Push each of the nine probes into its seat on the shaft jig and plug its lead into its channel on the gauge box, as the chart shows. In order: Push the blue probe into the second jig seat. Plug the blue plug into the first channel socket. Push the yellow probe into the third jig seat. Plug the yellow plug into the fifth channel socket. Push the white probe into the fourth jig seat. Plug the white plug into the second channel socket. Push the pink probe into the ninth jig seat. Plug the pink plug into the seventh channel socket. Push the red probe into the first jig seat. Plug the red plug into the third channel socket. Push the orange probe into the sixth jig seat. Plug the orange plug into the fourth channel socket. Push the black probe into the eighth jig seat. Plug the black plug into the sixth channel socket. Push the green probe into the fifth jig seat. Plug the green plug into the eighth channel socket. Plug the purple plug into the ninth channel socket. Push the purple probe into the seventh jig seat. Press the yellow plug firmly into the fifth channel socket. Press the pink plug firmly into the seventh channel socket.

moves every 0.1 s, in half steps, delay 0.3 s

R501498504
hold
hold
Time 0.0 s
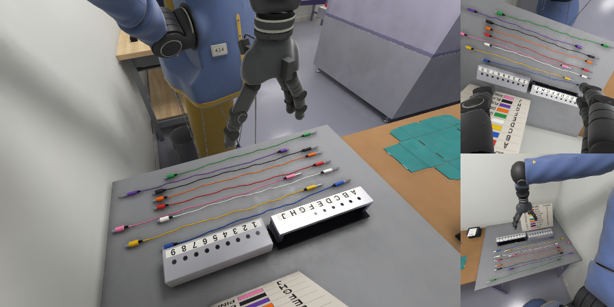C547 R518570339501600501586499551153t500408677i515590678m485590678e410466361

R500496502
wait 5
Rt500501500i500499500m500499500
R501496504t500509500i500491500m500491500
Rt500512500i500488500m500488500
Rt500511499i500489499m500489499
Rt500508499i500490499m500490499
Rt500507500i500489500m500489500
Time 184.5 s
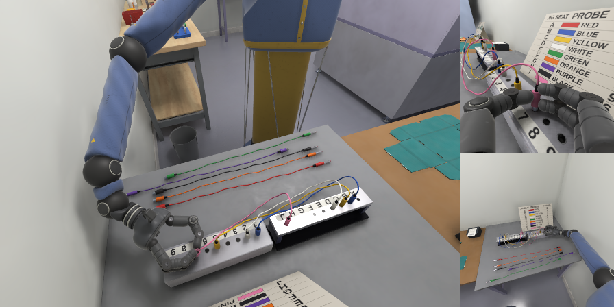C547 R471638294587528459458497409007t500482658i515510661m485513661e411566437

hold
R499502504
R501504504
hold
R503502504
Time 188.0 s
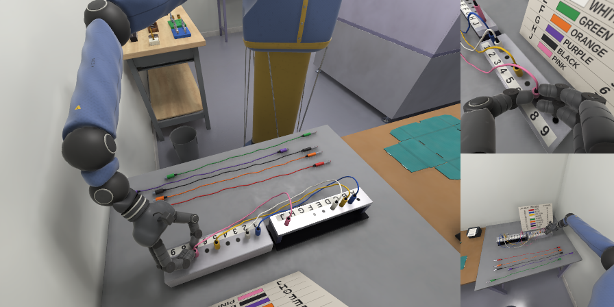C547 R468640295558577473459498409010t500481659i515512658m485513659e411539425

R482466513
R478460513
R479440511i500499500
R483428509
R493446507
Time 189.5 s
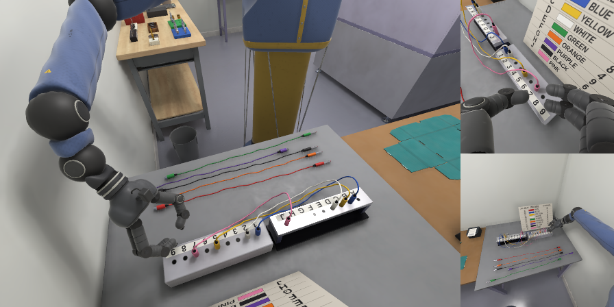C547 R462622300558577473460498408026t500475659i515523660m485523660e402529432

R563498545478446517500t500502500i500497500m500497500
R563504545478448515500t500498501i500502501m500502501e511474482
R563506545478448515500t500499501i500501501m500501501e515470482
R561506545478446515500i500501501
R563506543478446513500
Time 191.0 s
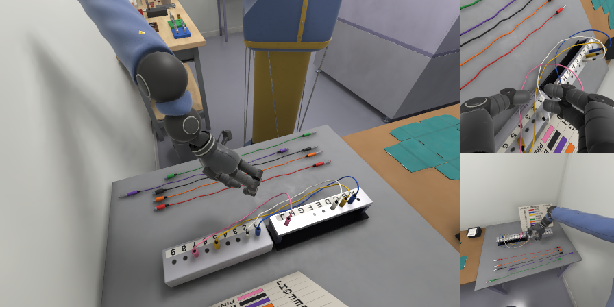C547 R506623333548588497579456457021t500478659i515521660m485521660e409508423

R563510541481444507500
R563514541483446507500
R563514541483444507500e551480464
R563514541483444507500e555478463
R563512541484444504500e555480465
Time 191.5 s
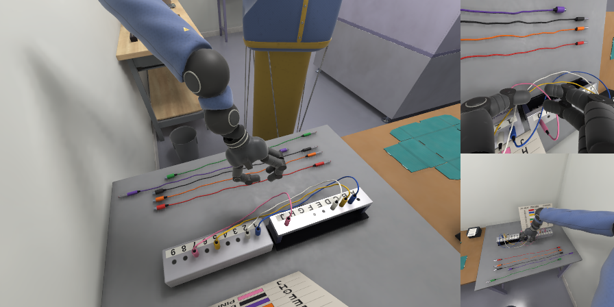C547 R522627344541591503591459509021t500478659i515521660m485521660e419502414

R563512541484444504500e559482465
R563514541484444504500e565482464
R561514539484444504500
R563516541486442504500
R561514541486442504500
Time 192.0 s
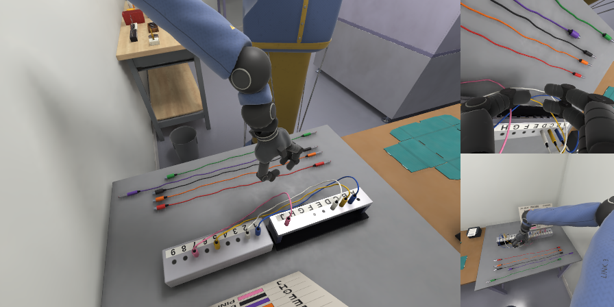C547 R538631354533594508575468558021t500478659i515521660m485521660e434496405

R563514539486444502500
R561516539486444502500e575484473
R561518541488442504500e583482471
R563518541488442504500e587486473
R563520539488442502500e585492475
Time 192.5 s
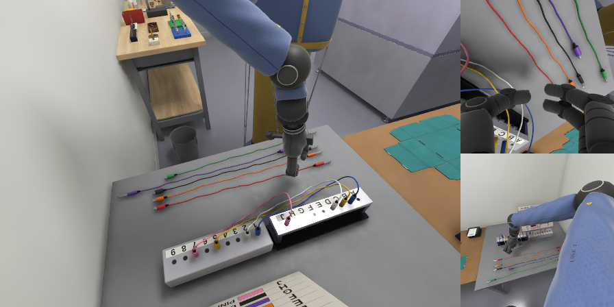C547 R554636364525596511536481591021t500478659i515521660m485521660e451491397

R561526539490446501500e584500477
R556532538492458501500
R550540537494474501500
R538536527498488500500
R525530518
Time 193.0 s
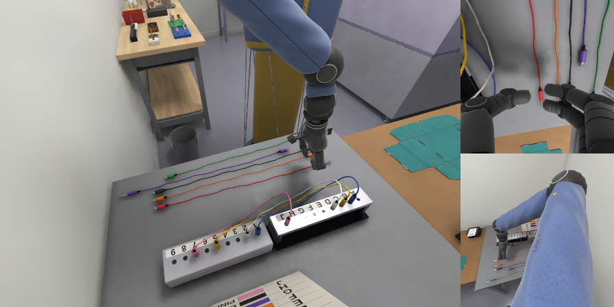C547 R569642374517598512485491598021t500478659i515521660m485521660e474488390

R514516510
R507504505
hold
R502498502
hold
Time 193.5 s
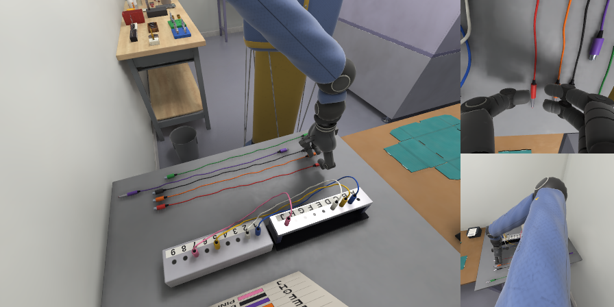C547 R578650380515598512473493596021t500478659i515521660m485521660e484494387

hold
R502500500
hold
R500500500
hold
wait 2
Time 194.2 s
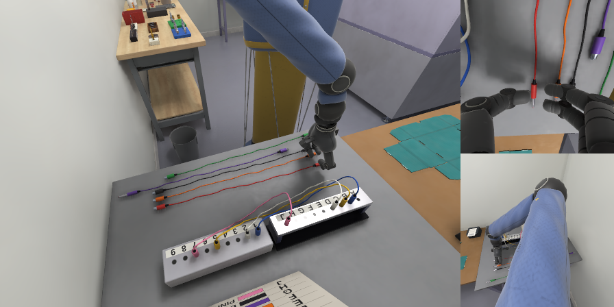C547 R578651380515598512473493596021t500478659i515521660m485521660e484494387

R506506499
R510514499498500500500
R510518499
R508516499
R506518499
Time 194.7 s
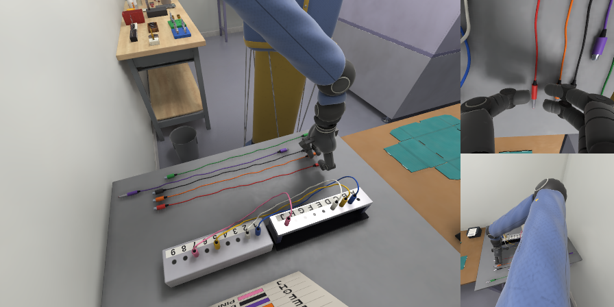C547 R578652380515598512473493596021t500478659i515521660m485521660e484495387

R504522499e504530497
R502520502e494542499
R502516502e488540500
R502512502e490528500
R502510502e502518500
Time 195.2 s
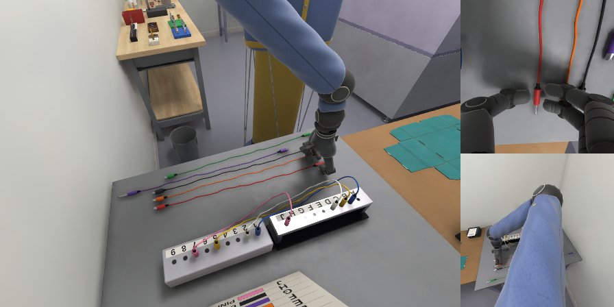C547 R579657379515598511473493596021t500478659i515521660m485521660e486500386

R502506502e500514500
hold
hold
Ri500501502
Rt500504501i500497502m500496500
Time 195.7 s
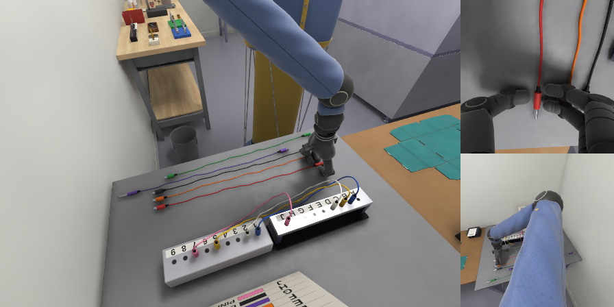C547 R579659379515598511473494596020t500478658i515521659m485521660e485505386

Rm500495500
Ri500496501m500495500
Rt500503500i500496501m500495500
Rt500503500m500495500
Ri500497501m500495500
Rt500498501i500497502m500501500
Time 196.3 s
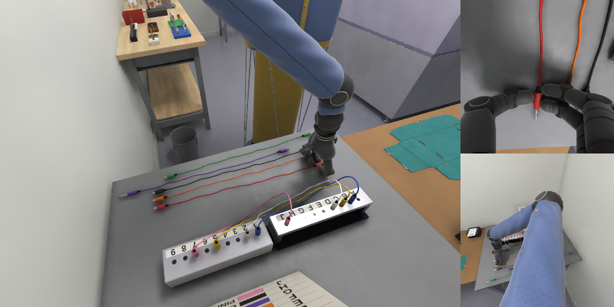C547 R580660379515598511473494596012t500482658i515517659m485516660e485505386

Ri500497502m500501500
Ri500497502
Rt500501500i500502501m500498499
Rt500503499i500502501m500496499
Rt500504499
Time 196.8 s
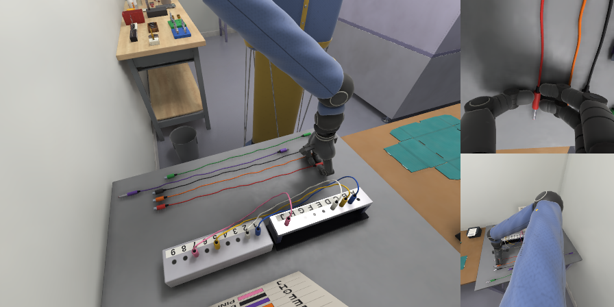C547 R580660379515598511473494596008t500483658i515512658m485514660e484505386

Rt500503499i500500501
Rt500502500
hold
hold
R502498502
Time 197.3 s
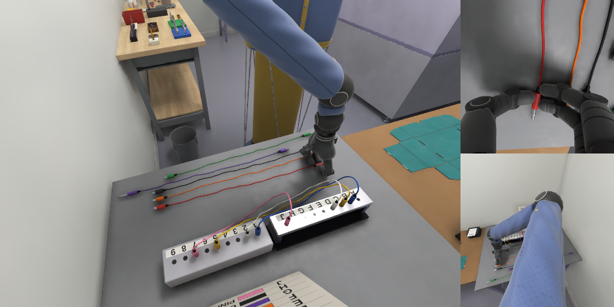C547 R580660379515598511473494596006t500484658i515513658m485512660e485505386

R502492502
R502480502
R502466500t500503499i500498500m500497499
R503448495500502500500
R506434489502508500500t500502499
R509430480503526495500
R509438476507544491500e443492513
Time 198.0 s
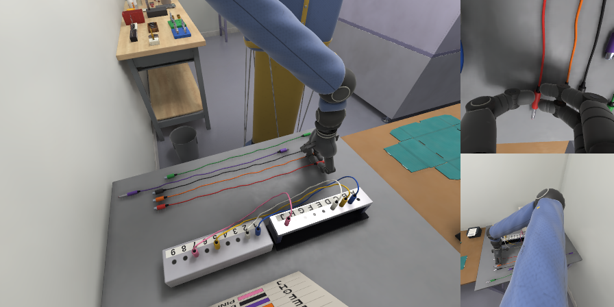C547 R580655379515598511473494596006t500485658i515513659m485512660e483503386

R504450475508554487500e427506515
R506454475510556486500t500503499i500498499e430518517
R508456474512554486500
R511462476514552486500t500503498
R510458472514552484500t500504498i500497499m500496499
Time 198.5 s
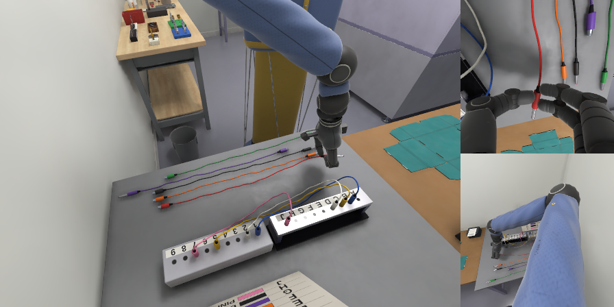C547 R581639373525596508505490599006t500485658i515513660m485512660e472498389

R510464472516552483500
R508464473518552483500i500498499m500496498e444536520
R508464473520552483500e446532520
R508464474522550483500e450538518
R510464474524548482500
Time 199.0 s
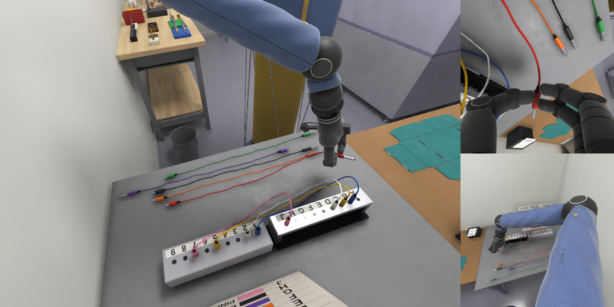C547 R583629366541591505548474584005t500485659i515512660m485512661e456505394

R510464472524548482500
R508466473526548482500
R508466473528546482500
R510464472528544482500
R510466474530544481500e469542521
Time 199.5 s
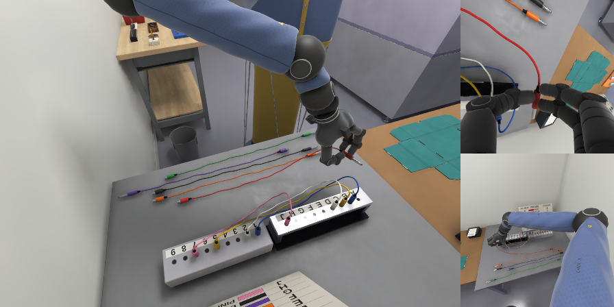C547 R585620358556583501573450548005t500485659i515512660m485512661e444514399

R510466474531544479500e471542521
R510466472533542479500e473552522
R510466470533540479500e477554522
R510468472535540479500e483552519
R510468472535538479500e483554521
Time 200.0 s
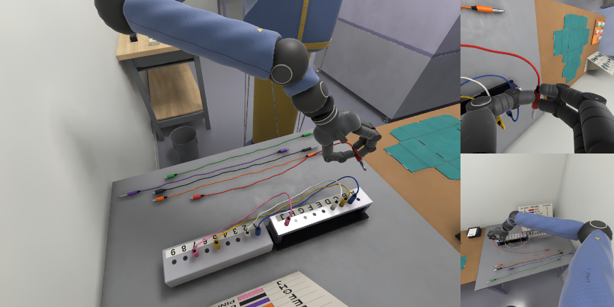C547 R587611350569573497573431500005t500485659i515512660m485512661e435524404

R510468472537536478500e485554520
R510470472539534478500e491552518
R510472472539534476500e491554520
R512472472539532476500
R510474470541532476500
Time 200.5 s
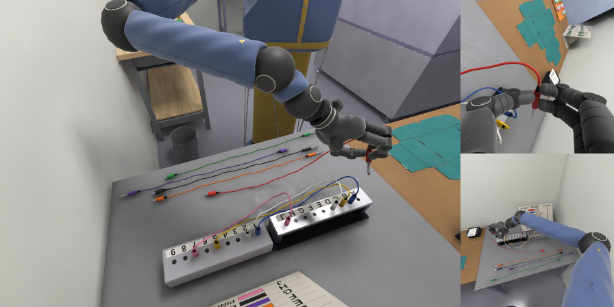C547 R589603342580560494551427454005t500485659i515512659m485512661e431537408

R511476468543530475500
R512484470545528475500
R512494472545526475500
R509522480545524475500e512576525
R504550489545522475500e511586535
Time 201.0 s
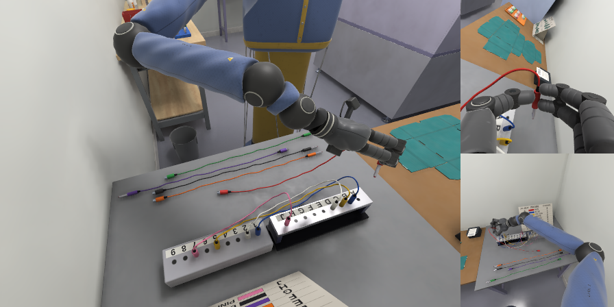C547 R591596334589545490519445419005t500485659i515512659m485512661e431551413

R504570497544522473500e514598542
R502578502543520475500
R502580502528512484500
R502576502511506492500
R504560499
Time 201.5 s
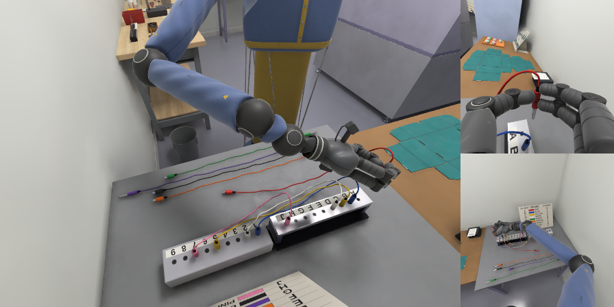C547 R592607330595530487492482402005t500485659i515512659m485512661e434571419

R502544502t500503499i500499500
R502522502
hold
hold
hold
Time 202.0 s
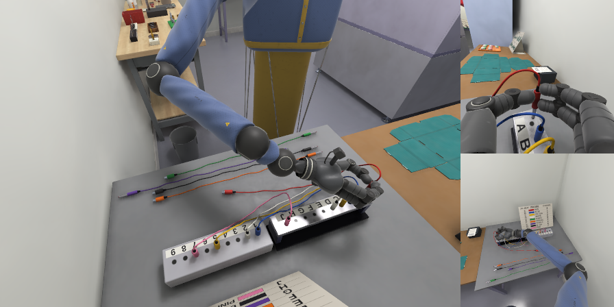C547 R592623330596526485487491401005t500485659i515513660m485512661e438584425

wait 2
R502502500
R502508500502500502500
R502510500e503496493
R502510500
R500508502
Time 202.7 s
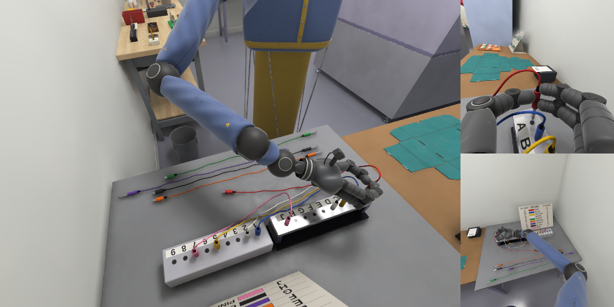C547 R592623329595526485487491401005t500485659i515513660m485512661e439585426

R503506504
R502506502
R502506502
hold
Rt500504498i500498499m500496498
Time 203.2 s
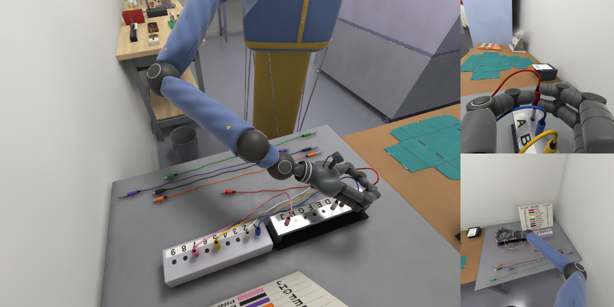C547 R592626329595526485487492401005t500485659i515513660m485512661e439585425

hold
Ri500497499m500495498
hold
R500500502t500506497i500496498m500494497
R498500502t500509494i500493496m500491495
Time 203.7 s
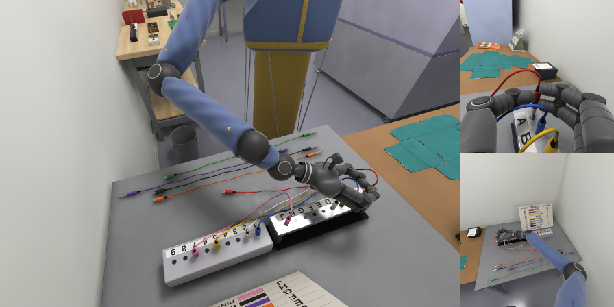C547 R592627329595527485487492401005t500485659i515513660m485512661e439585425

R496502503t500510494
R494502503
R494504501
R496504501
R498506500
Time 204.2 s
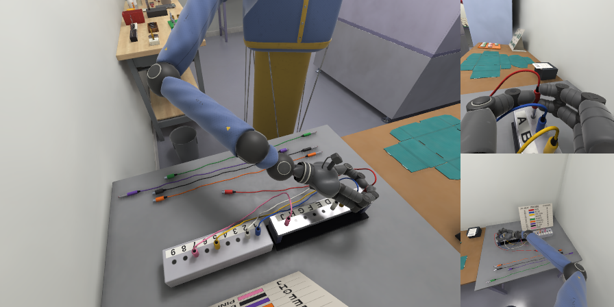C547 R592628329595527485487492401004t500485659i515512659m485512661e439585425

R500506502
R500504502
hold
hold
R500504500
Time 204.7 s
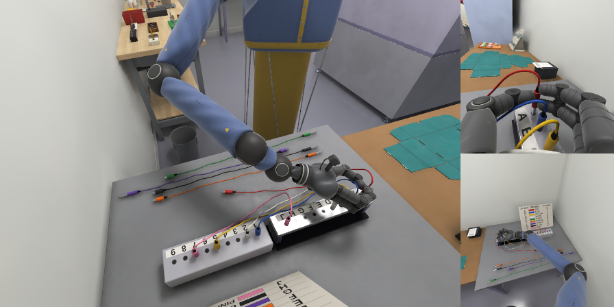C547 R591629330595527486487492401004t500485659i515511659m485511661e439586426

hold
R498508500
R498514500
R498518500
R500520502500500502500
R500520502501500510500
R500522502505500519500
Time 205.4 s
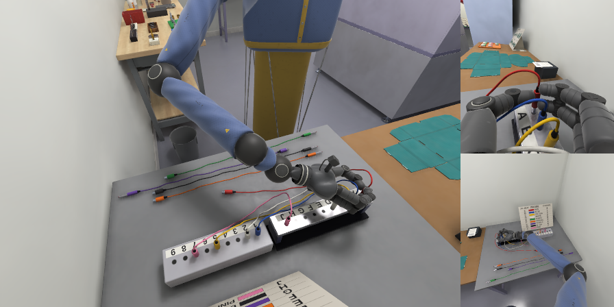C547 R591630329595526486487492401004t500485659i515512659m485511661e439586426

R500524502506502525500e504462471
R500524502504502528500
R500524502503500518500
R501522504
hold
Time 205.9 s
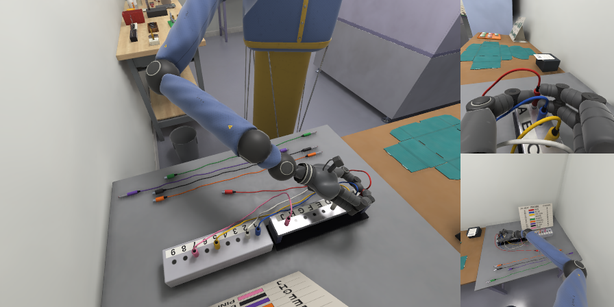C547 R591633329591538486489492401005t500484659i515512659m485511661e440580422

hold
R500514502
R500514502502502498500
hold
R501508504t500506495i500498499m500496496
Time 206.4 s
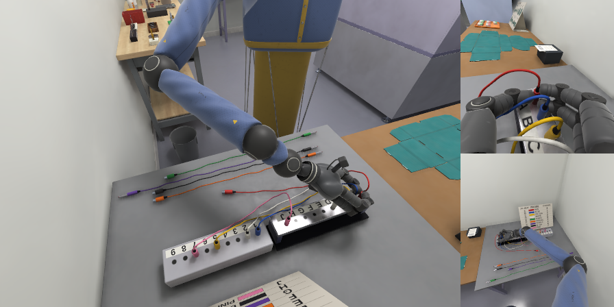C547 R591635329588546487490492401005t500484660i515512658m485511661e441576419

R503502504t500498499i500506501m500505499
Rt500492498i500511501m500511499
R503498504t500491500i500511502m500513500
R503490506t500492500m500511500
R505480507t500497501m500507500
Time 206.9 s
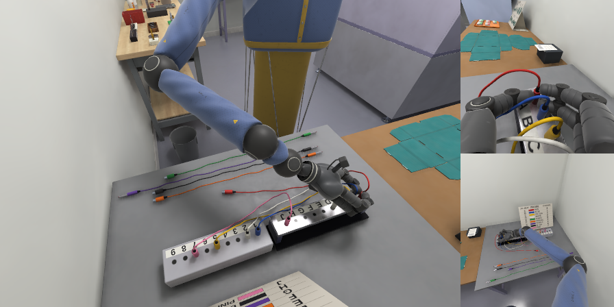C547 R591635329587547487489492401006t500484659i515513658m485512660e441576419

R507466505t500499500i500501500m500504500
R505454503t500501500
R502442502m500498500e490472489
R502436502m500497500
R498438500m500497500
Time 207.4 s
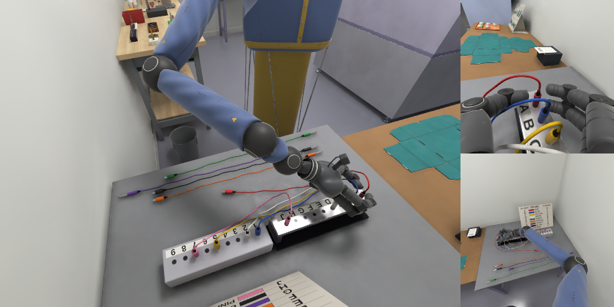C547 R591632330588546487489492401028t500474659i515523660m485526660e440576419

R495450505
R494468503
R498488502
hold
hold
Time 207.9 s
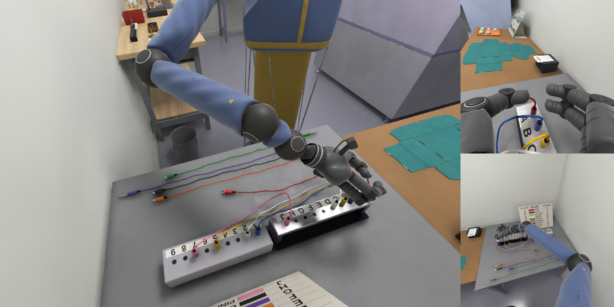C547 R590617330588546486488492401026t500475659i515523660m485524660e436570418

hold
hold
R485484506500500502500i500499500m500499500
R461470510501500506500
R425470515501498522500e452436501
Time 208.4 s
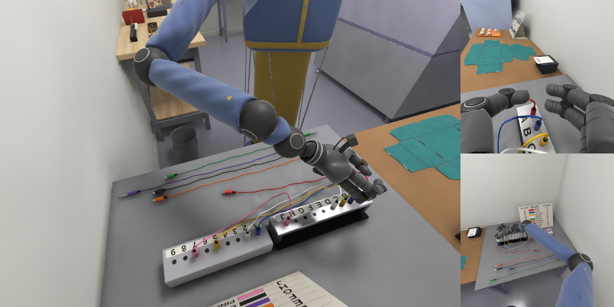C547 R590616330588545487489492401026t500475659i515523660m485524660e436570418

R400484523504496538500e448404492
R384502524505496546500e454394489
R384522523505498550500e468406489
R386532525506496552500e480414487
R386536525506496552500e489420483
